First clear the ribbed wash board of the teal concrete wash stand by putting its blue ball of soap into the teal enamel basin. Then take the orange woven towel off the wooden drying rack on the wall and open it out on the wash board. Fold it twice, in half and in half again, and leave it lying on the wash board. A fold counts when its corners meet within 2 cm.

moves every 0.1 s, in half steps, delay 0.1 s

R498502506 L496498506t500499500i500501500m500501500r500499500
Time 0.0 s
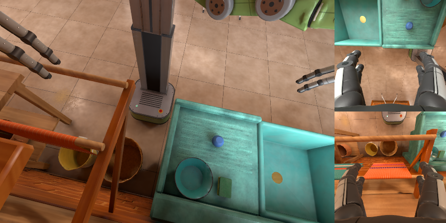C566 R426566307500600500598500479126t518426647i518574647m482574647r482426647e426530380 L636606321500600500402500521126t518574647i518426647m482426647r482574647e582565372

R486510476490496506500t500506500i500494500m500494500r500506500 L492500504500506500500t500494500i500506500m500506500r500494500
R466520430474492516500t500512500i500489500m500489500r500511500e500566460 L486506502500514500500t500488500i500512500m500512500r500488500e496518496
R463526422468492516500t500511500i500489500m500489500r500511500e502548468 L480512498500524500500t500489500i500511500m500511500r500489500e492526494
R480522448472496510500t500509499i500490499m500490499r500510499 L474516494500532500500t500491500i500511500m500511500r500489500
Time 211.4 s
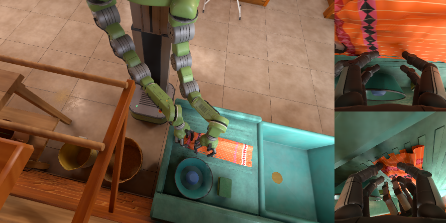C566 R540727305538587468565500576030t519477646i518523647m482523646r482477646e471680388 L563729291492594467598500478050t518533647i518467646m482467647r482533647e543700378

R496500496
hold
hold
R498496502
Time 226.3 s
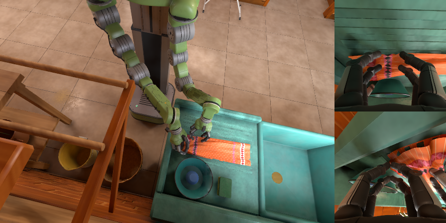C566 R533723291531581451568518572000t519494648i518508648m482505648r482495648e470678386 L558729312491591460598500478039t518528647i518472647m482472647r482528647e537712396

hold
R498498502
hold
Li500498501
hold
L498498502t500503500i500495501m500497500r500503500
R498502502 L498492504t500506500i500492501m500495500r500505500
R498506502502496504500 L498484504t500505500i500491501
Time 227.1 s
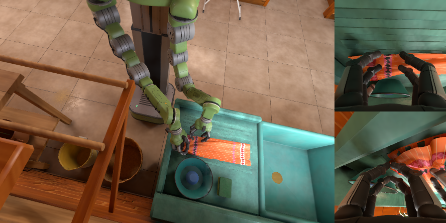C566 R533723290531581451568518572000t519494648i518508648m482505648r482495648e470677385 L558729311491591460598500478040t518528647i518472647m482472647r482528647e537712396

R498510502502494508500 L502470504i500496500m500497500
R500512502504494510500 L506458502502500500500i500501499
R500512504504494508500 L522454490506500498500
R498506502502496506500 L534458480510500498500
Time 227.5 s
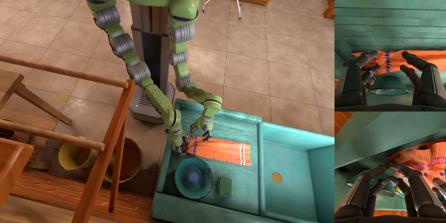C566 R533726290529584453564519574000t519494648i518508648m482505648r482495648e472673384 L559724312491592461598500478052t518533647i518465647m482467647r482532647e538710395

L526472484508500498500i500501500
hold
hold
L498496504
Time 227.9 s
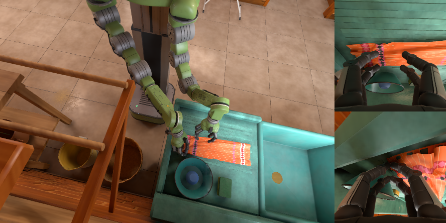C566 R534728290527585455562520575000t519494648i518508648m482505648r482495648e473669382 L564719309492594466598500478050t518533647i518467647m482467647r482533647e542704388

hold
hold
L500500502
R496496506 L500500502
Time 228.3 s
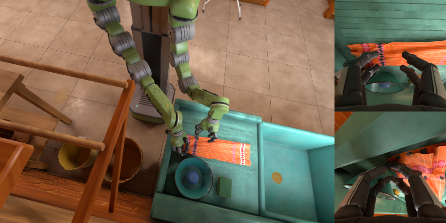C566 R533727290527585455562520575000t519494648i518508648m482505648r482495648e473669382 L564719309492593465598500478050t518533647i518467647m482467647r482533647e542704388

R496496506
hold
hold
Rt500514493i500480490m500481490r500519490 L534486478510500498500
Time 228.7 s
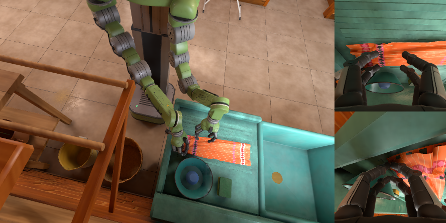C566 R533727290528585455563520575000t519494648i518508648m482505648r482495648e472670383 L564719309492593465598500478050t518533647i518467647m482467647r482533647e542704388

Rt500504496i500491495m500493495r500507495 L570472454522500496500
Rt500493498i500504498m500507498r500493498 L586464443526500494500
Rt500490499i500509499m500512499r500489499 L578470447524500494500
Rt500489500i500511500 L560474462516500494500
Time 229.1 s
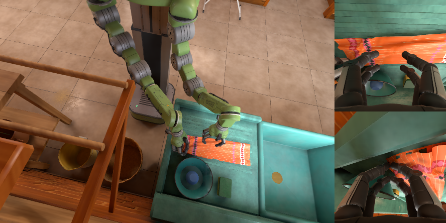C566 R533727290527585455563520575000t519492647i518508647m482506647r482493647e472670383 L575715301494597477598501478050t518533647i518467647m482467647r482533647e549692376

Rt500495500i500507500 L538478478510498496500
Rr500497500 L518486492504498496500
hold
hold
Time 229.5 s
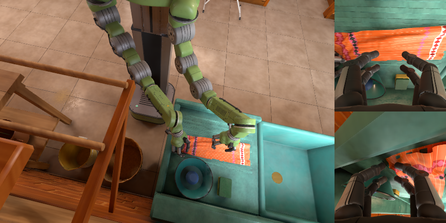C566 R533727290527585455563520575018t519483646i518517646m482517647r482484647e472670383 L585712295496599487598501479050t518533647i518467647m482467647r482533647e554680367

hold
R498492504
R498486506
R498476506
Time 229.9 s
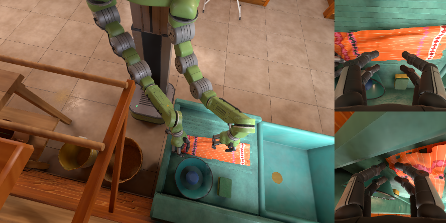C566 R533727290527585455563520575018t519483646i518517646m482517647r482483647e472670383 L585712295497599486598500479050t518533647i518467647m482467647r482533647e554680367

R496470508500498500500
R498460514502496500500
R500458522502492500500
R502458528504490500500
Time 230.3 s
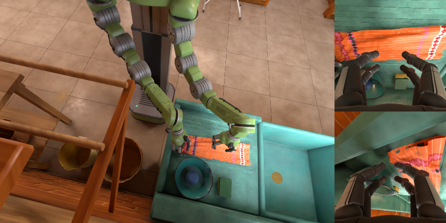C566 R533721291528585455561520576018t519483646i518517646m482517647r482483647e472671383 L585712295497599486598500479050t518533647i518467647m482467647r482533647e554680367

R500464534506488502500
R502472528504488502500
R502482522502490500500
R500490512
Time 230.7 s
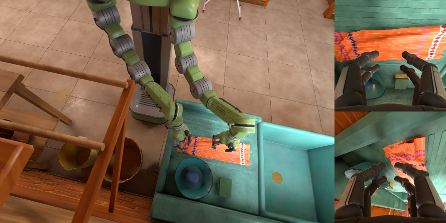C566 R534714297531586460555518581018t519483646i518517646m482517647r482483647e471673385 L585712295497599486598500479050t518533647i518467647m482467647r482533647e554680367

hold
hold
hold
R486490512500500502500t500497500i500503500m500503500r500497500
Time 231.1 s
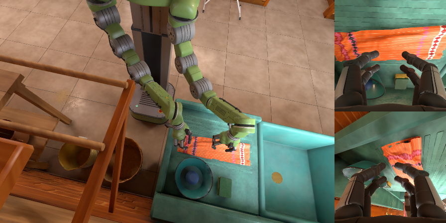C566 R535713298532586461553518583018t519483646i518517646m482517647r482483647e471674385 L585712295497599486598500479050t518533647i518467647m482467647r482533647e554680367

R472480524498498504500t500491500i500508500m500509500r500491500
R450468540492496508500t500490500i500510500m500510500r500489500
R434458552490496512500r500492500 L498498504
R424450561490496516500 L498504504502500500500
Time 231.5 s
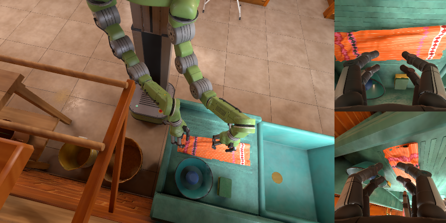C566 R530709302530586459552521583032t519475646i518524646m482524647r482476647e469680388 L585712295497599486598500479050t518533647i518467647m482467647r482533647e554680367

R420446565490496516500 L498512502504498500500
R418448565490494516500 L498524500508498498500
R416450563490496516500 L498536498510496498500
R412454557490500516500 L496542498510496498500
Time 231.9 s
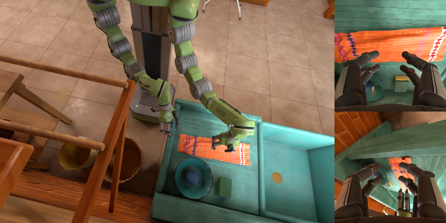C566 R513699315523585453546533582039t519472646i518528646m482528647r482472647e463689397 L585715295497599490598500480050t518533647i518467647m482467647r482533647e554680366

R406462551488502516500 L496544498512496496500
R398470543488506516500 L496544500510496496500
R392476537488510514500e464524530 L498542500508498498500e498504494
R390480533488512514500e462524530 L498540502e498506498
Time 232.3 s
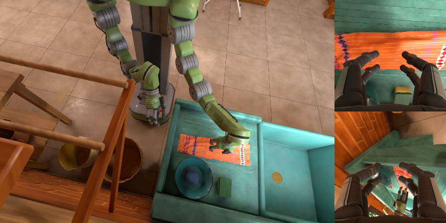C566 R494691325514582445543545578039t519472646i518528646m482528647r482472647e456694405 L584724294499600498598500482050t518533647i518467647m482467647r482533647e553681363

R392482531488512512500 L498536502
R394482531488510512500 L498526502
R402484531488510512500 L498516504
R424488523490508510500 L498514504
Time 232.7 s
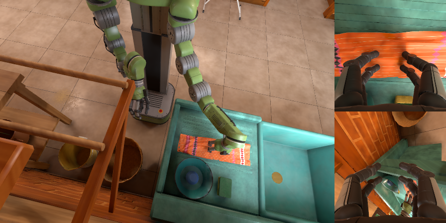C566 R472687331504578437545555571039t519472646i518528646m482528647r482472647e447699412 L584731294500600500598500483050t518533647i518467646m482467647r482532646e553682363

R448492512494506508500 Lr500501500
R474496504
R492500500500502502500
R500500500
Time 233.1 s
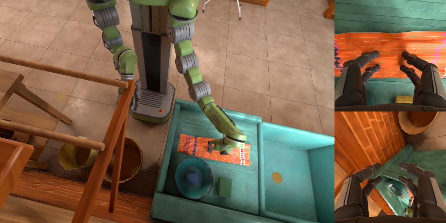C566 R460685335498574433545561566039t519472646i518528646m482528647r482472647e443701416 L584731294500600499598500483050t518533646i518467646m482467646r482533646e553682363

Lr500501501
Lt500497501i500502501m500502501r500498501
Lt500495500i500504500m500505500r500496500
Lt500495500r500495500
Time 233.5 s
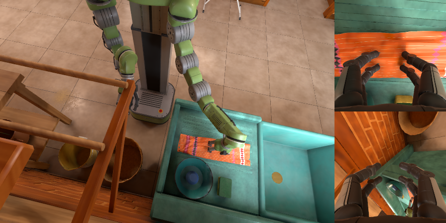C566 R460685334498574433545561566039t519472646i518528646m482528647r482472647e443701416 L584731294500600499598500483048t518532647i518467646m482468647r482532647e553682363

Lt500495500i500505500m500505500r500495500
Lt500495500m500505500r500496500
Lt500495500i500504500r500496500
Lt500495500i500504500m500504500r500496500
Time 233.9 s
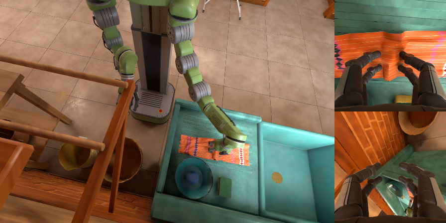C566 R460685334497574433545561566039t519472646i518528646m482528647r482472647e443701416 L584731293500600499598500483039t518526646i518472646m482473646r482527646e553682363

Lt500495500m500504500r500496500
Lt500496500i500504500m500504500r500496500
Lt500496501i500503501m500504501r500496501
Lt500496501i500503501m500504501r500496501
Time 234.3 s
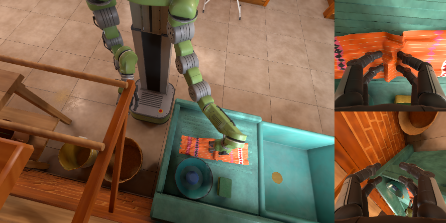C566 R460685334497574433545561566039t519472646i518528646m482528647r482472647e443701416 L584731293500600499598500483030t518521646i518476646m482477646r482522646e553682363

Lt500496500i500503500m500504500r500496500
Lt500495500i500504500m500505500r500495500
Lt500495500i500504500m500505500r500495500
Lt500496500r500496500
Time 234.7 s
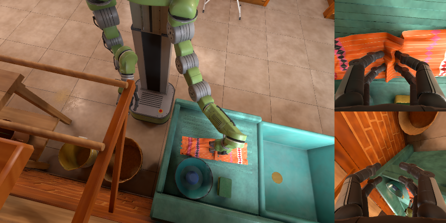C566 R460685334497574433545561566039t519472646i518528646m482528647r482472647e443701416 L585731293500600499598500483020t518516646i518479646m482482646r482517646e553682363

Lt500496500i500503500m500504500r500496500
Lt500496501i500503501m500504501r500496501
Li500503501m500504501r500496501
Lt500496501i500503501m500504501r500496501
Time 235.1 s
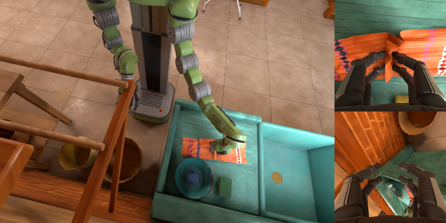C566 R460685334497574433545561566039t519472646i518528646m482528647r482472647e443701416 L584731293500600499598500483010t518510646i518483646m482488646r482512646e553682363

Lt500496500i500504500m500505500r500495500
Lt500495500i500504500m500505500r500495500
Lt500496500i500504500m500505500r500495500
L498514506502498500500t500496500i500504500m500501500r500499500
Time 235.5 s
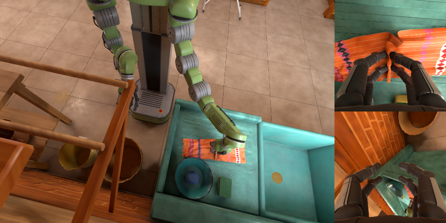C566 R460685334497574433545561566039t519472646i518528646m482528647r482472647e443701416 L584731293500600499598500483001t518504646i518487646m482491647r482508647e553682363

Lt500496500i500505500
Lt500499500
Lt500496498i500505498m500506498r500494498
Lt500492496i500512495m500513495r500487495
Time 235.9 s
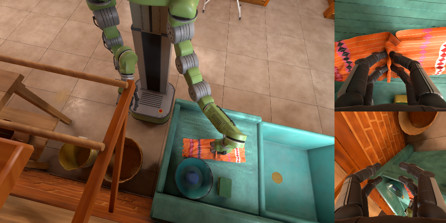C566 R460685334497574433545561566039t519472646i518528646m482528647r482472647e443701416 L584731293500600499599500483000t518504647i518487647m482491647r482507647e553682363

Lt500487493i500518492m500519491r500481491
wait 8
L496506506
L496494506
L498474506
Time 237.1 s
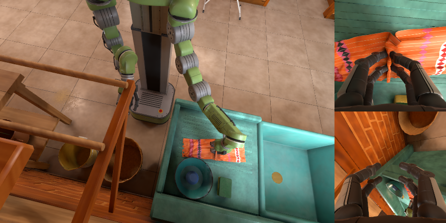C566 R460685334497574433545561566039t519472646i518528646m482528647r482472647e443701416 L584731294500600499599500483000t518503647i518488647m482492647r482507647e553682363

L500448504
R496498504 L502430504498502498500
L504422504496502496500
L510418504494500494500
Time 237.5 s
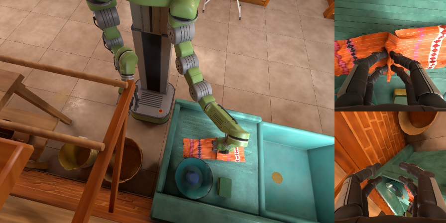C566 R460685334497574433545561566039t519472646i518528646m482528647r482472647e443701417 L585723294501600499599499483000t518503647i518488647m482491647r482507647e553679363

L516416504490500492500
L520414504490502492500
Re500500496 L520412506490502492500e506454506
L520412506490502490500
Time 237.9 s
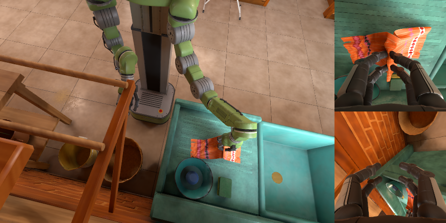C566 R460685334497574433545561566039t519472646i518528646m482528647r482472647e443701416 L588706294505600493598493482000t518503647i518488647m482492647r482507647e554673363

L522416506490502490500
L530428506492502488500
L542438508494500486500
L554452514498500482500
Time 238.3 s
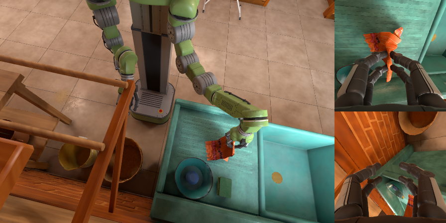C566 R460685334497574433545561566039t519472646i518528646m482528647r482472647e443701416 L594689294512598486597485482000t518503647i518488647m482492647r482507647e555664364

L564464516502500480500
L568470518502500478500
L568472518502500478500
L566472518502500478500
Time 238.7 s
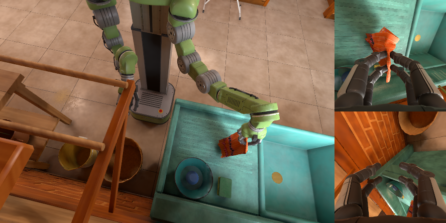C566 R460685334497574433545561566039t519472646i518528646m482528647r482472647e443701416 L607681297525596486594472482000t518503647i518488647m482492647r482507647e559660364

L560476516504500480500
L544480512502498484500
L528488508500500488500
L512492506
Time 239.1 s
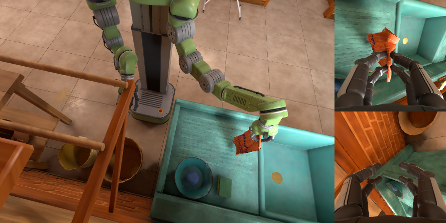C566 R460685334497574433545561566039t519472646i518528646m482528647r482472647e443701416 L620676299538592488590461481000t518503647i518488646m482492647r482507647e562658364

L502496504500500498500
hold
hold
hold
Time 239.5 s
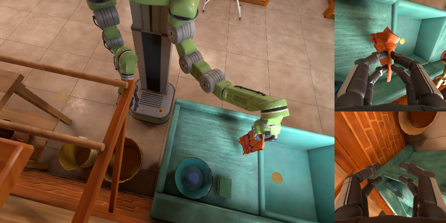C566 R460685334497574433545561566039t519472646i518528646m482528647r482472647e443701416 L622675300540591487589458481000t518503647i518488646m482492647r482507647e563658364

hold
L498498504
hold
hold
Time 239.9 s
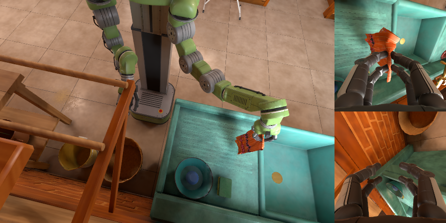C566 R460685334497574433545561566039t519472646i518528646m482528647r482472647e443701416 L622675300540591487589458481000t518503647i518488646m482492647r482507647e562658364

hold
hold
hold
hold
